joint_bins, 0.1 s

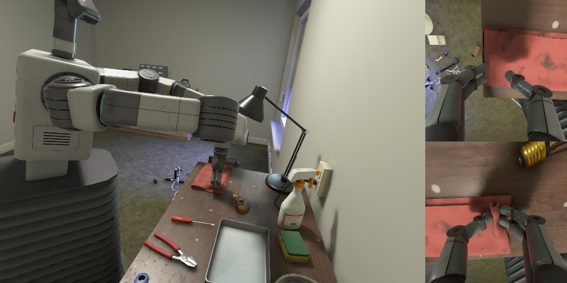R joints 103 43 -115 87 -87 69 -1, 564 -215 784, -3 -2 -100, -71 -70 3, 10, tips 0 -14 145, 12 14 146, -12 12 147. L joints 101 0 -116 41 -69 70 -98, 689 -31 827, 5 -5 -100, -72 -70 0, 30, tips 0 24 145, 12 -23 147, -12 -23 147. Torso joints 204. Camera 49 -885 1297, 54 77 -35, 83 -54 9

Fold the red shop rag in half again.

128 126 128 127 128 130 129 5 128 129 128 128 127 128 128 127 128 128 128 128 128 128 128 128 61 128 128 128 128 128 128 128 128 128 128
